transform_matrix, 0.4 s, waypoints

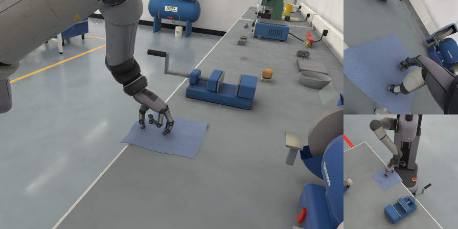R 453 -94 813, 0 1 -100, 75 -66 -1, 50, tips 12 8 104, 20 70 105, 6 71 105, -8 34 56. Camera 161 -702 1197, 44 78 -45, 89 -45 8
matrix: 0.663 0.749 -0.004 0.453 0.749 -0.663 0.007 -0.094 0.002 -0.007 -1.000 0.813; gripper: 0.050; thumb: 0.012 0.008 0.104; index: 0.020 0.070 0.105; middle: 0.006 0.071 0.105; ring: -0.008 0.034 0.056

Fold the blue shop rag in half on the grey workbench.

matrix: 0.669 0.734 0.117 0.444 0.743 -0.661 -0.106 -0.079 0.000 0.158 -0.988 0.833; gripper: 0.051; thumb: 0.013 0.008 0.104; index: 0.020 0.070 0.106; middle: 0.005 0.070 0.106
